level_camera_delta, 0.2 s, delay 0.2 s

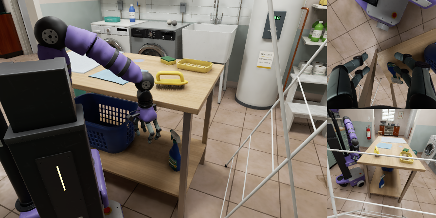R -69 557 755, 1 100 1, -69 0 72, 60, tips 18 -38 146, 18 38 146, -18 38 147, -18 -38 147. Camera 1257, 0 49 87, 100 0 0

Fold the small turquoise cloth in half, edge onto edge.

R500463500500500500501t500500500i500500500m500500500r500500500
